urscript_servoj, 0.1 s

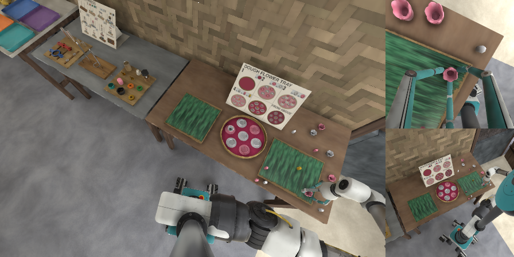R joints 48 111 -87 97 -78 52 9, 230 -634 33, 0 0 -100, -89 46 0, 36, tips 0 -24 200, 22 13 200, -21 12 200. Torso joints 376. Base. Camera 51 -1 1078, 39 8 -92, 20 -98 -1
servoj([0.8459, 1.9433, -1.5099, 1.6933, -1.3556, 0.9057, 0.1618])
rq_move(202)
set_thumb([0.000, -0.024, 0.200])
set_index([0.022, 0.013, 0.200])
set_middle([-0.021, 0.012, 0.200])
set_torso([0.376])
set_base([0.000, 0.000, 0.0000])

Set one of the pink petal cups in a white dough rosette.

servoj([0.8697, 1.9663, -1.4939, 1.7080, -1.3577, 0.9448, 0.1613])
rq_move(226)
set_thumb([0.000, -0.016, 0.197])
set_index([0.010, 0.006, 0.196])
set_middle([-0.010, 0.006, 0.196])
set_base([0.000, 0.000, -0.0001])
